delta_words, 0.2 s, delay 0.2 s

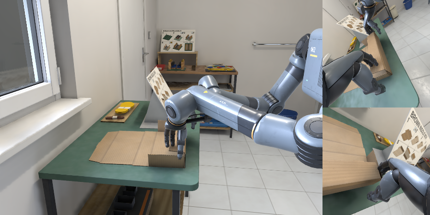R 115 421 1112, 1 100 -1, -69 1 72, 58, tips 17 8 123, 27 82 125, 6 84 125, -16 85 121. L 57 405 818, -1 100 1, 10 1 -100, 69, tips 17 -7 124, 27 -87 125, 6 -99 123, -16 -87 121. Base. Camera 489, 0 29 96, 100 1 0

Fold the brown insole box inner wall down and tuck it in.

R left 5 down 21 away 3 cw 1 open 2t500500500i502521496m500483495r500500500 L left 3 down 12 near 16 tipaway 1 cw 5 tipright 1 open 19t500514500i501488500m500496502r499486500 B500500499
